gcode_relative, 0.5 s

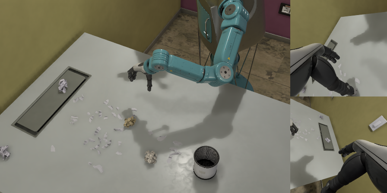R 456 59 412, 0 0 -100, 100 0 0, 96, tips 15 -12 123, 21 106 124, 4 106 125. L 590 358 159, 14 8 -99, -53 85 -1, 83, tips 15 2 125, 21 -96 126, 4 -95 126. Camera 789 1443 1344, -13 -64 -76, -96 26 -6

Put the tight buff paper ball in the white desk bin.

T2 G91 G1 X46.0 Y83.5 Z-46.5 A3.6 B-5.7 C-6.7 S85.3
